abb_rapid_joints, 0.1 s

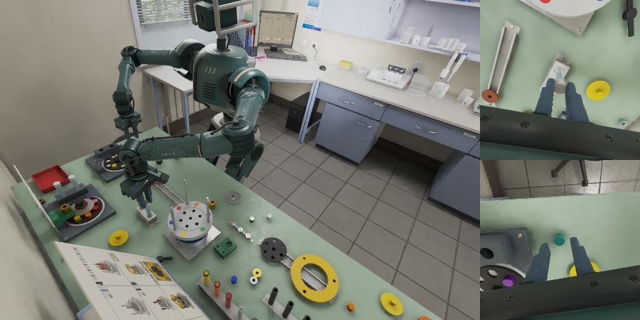R joints 84 52 -105 113 -101 73 133, 401 -215 41, 0 1 -100, -94 -34 0, 33. L joints 93 47 -104 87 92 -79 -25, 517 272 103, 0 1 -100, 91 42 1, 18. Torso joints 388. Base. Camera 630 855 739, -51 -58 -63, -78 62 7
T_ROB_R: MoveAbsJ [84.1,52.3,-104.8,113.0,-101.0,73.3,132.6], vmax, fine, tool0;
T_ROB_R: g_MoveTo 32.6;
T_ROB_L: MoveAbsJ [92.7,47.0,-103.5,86.9,92.1,-78.6,-25.4], vmax, fine, tool0;
T_ROB_L: g_MoveTo 18.4;
Set_torso [388.2];
Set_base [0.0,0.0,0.0];

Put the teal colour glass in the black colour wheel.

T_ROB_R: MoveAbsJ [83.5,52.0,-105.0,112.5,-101.6,72.7,132.6], vmax, fine, tool0;
T_ROB_L: MoveAbsJ [92.5,46.9,-103.5,86.9,92.0,-78.4,-25.4], vmax, fine, tool0;
T_ROB_L: g_MoveTo 0.1;
Set_base [-0.1,0.0,0.0];
